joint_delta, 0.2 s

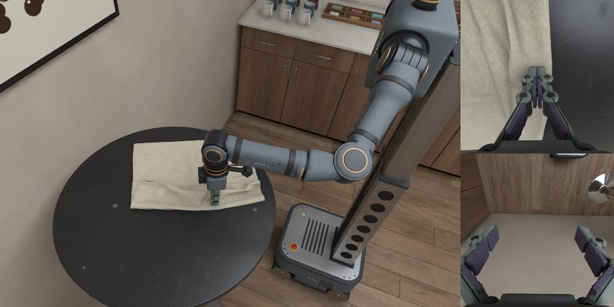R joints 3 144 112 142 -75 13, 402 -337 1417, 0 0 -100, 0 100 0, 106. L joints 11 59 77 58 -94 18, 441 559 1098, 0 0 -100, -48 88 0, 0. Torso joints 942. Camera 223 1088 1908, 22 -65 -73, -93 -38 5

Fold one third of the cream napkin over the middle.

R499503500502501499501 L498501496501503495501
